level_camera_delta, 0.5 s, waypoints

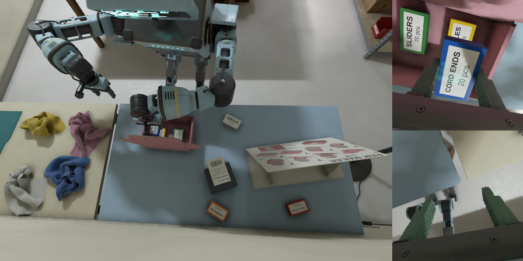R -487 830 492, 0 100 0, -98 0 20, 70. L -243 857 330, 1 100 0, -100 1 10, 50. Base. Camera 980, -6 94 34, 100 6 0

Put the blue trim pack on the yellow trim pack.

R500500500 L499572489500501500491 B500500500
